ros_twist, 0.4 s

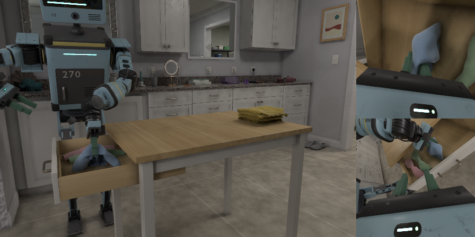R 510 -239 890, 10 83 -55, 88 -33 -34, 43. L 656 -29 709, 46 -9 -88, -89 0 -46, 16. Base. Camera 1630 -150 1017, -87 45 -18, 46 89 -1

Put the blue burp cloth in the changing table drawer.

right_twist: {linear: {x: 0.000, y: 0.000, z: 0.000}, angular: {x: 0.00, y: 0.00, z: 0.00}}
right_gripper: {position: 0.042}
left_twist: {linear: {x: -0.003, y: 0.003, z: -0.005}, angular: {x: -0.01, y: 0.01, z: -0.01}}
left_gripper: {position: 0.015}
cmd_vel: {linear: {x: 0.000, y: 0.000}, angular: {z: 0.000}}
